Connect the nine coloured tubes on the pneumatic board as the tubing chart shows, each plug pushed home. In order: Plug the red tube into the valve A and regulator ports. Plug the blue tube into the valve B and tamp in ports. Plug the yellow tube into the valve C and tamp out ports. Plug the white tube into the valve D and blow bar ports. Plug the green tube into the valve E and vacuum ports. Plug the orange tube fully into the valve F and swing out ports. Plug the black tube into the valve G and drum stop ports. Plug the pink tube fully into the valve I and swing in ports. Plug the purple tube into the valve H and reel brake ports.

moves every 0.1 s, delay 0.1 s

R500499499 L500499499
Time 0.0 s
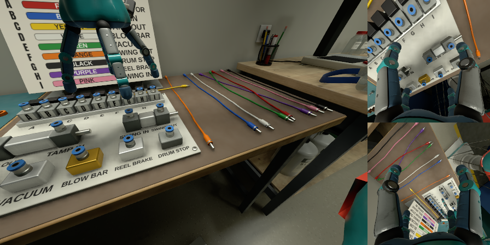C538 R540461329500600500415500447126t500427623i572500623m500572623r428500623e597406283 L468519307500600500585500553126t500573623i573500623m500427623r427500623e417473257 E468537

R500495499 L500495499e498492499
R501488499e500490499 L500488499e499477500
R501481499e501483500 L501481500e500467499
R501480499e501481500 L501480500e500466499
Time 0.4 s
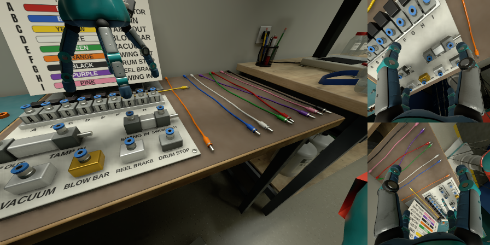C538 R540461329500600500415500447126t500427623i572500623m500572623r428500623e597406283 L468519307500600500585500553126t500573623i573500623m500427623r427500623e417469257 E468537

R500485499e500486500 L500485499e500473499
Re500494500 Le500485499
hold
hold
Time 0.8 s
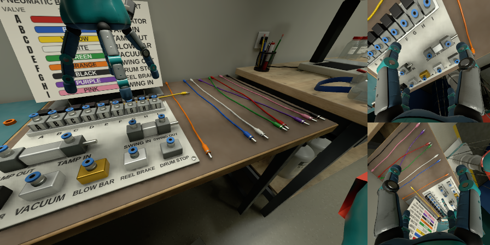C537 R540461329500600500415500447126t500427623i572500623m500572623r428500623e597406284 L468519307500600500585500553126t500573623i573500623m500427623r427500623e417465257 E468537

hold
hold
hold
L502498499500500499500
L504498497499501497500
